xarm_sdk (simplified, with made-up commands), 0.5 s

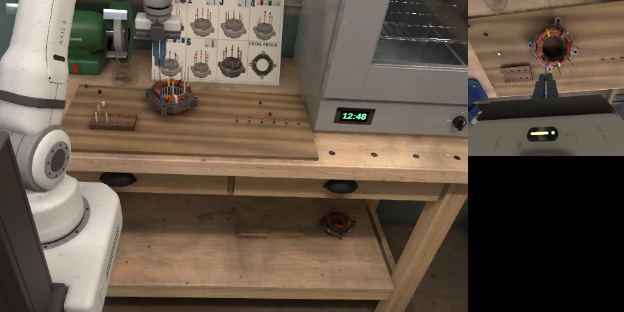R 553 -165 186, 0 0 -100, 2 -100 0, 4. Base. Camera -548 -306 767, 77 -6 -63, -1 -100 7
arm.set_servo_cartesian([553.3, -165.4, 186.0, -180.0, 0.0, 1.0])
arm.set_gripper_position(30)
base.move(0.0, 0.0, 0.0)

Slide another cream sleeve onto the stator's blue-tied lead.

arm.set_servo_cartesian([553.3, -165.4, 153.8, -180.0, 0.0, 1.0])
arm.set_gripper_position(0)
